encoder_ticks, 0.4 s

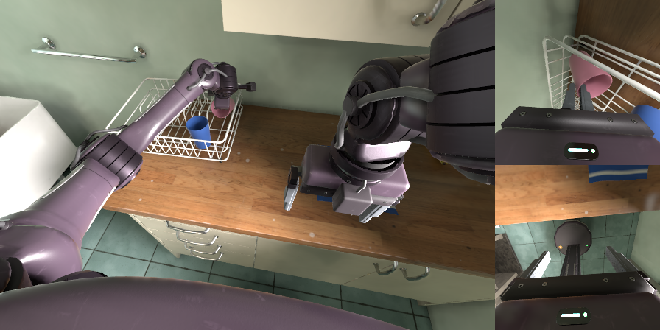R joints 161 29 -120 137 -48 47 -161, 296 -85 299, 0 0 -100, 0 -100 0, 110. L joints 59 21 -47 59 -41 -65 -8, 760 228 126, 59 30 -75, -76 -10 -64, 8. Torso joints 800. Camera 128 13 621, 58 10 -81, 18 -98 0
3883,2377,678,3610,1497,2582,222,110,2721,2287,1519,2716,1584,1307,1956,8,800

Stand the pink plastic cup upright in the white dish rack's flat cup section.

3882,2376,676,3609,1497,2582,220,110,2722,2286,1519,2714,1584,1308,1956,5,800
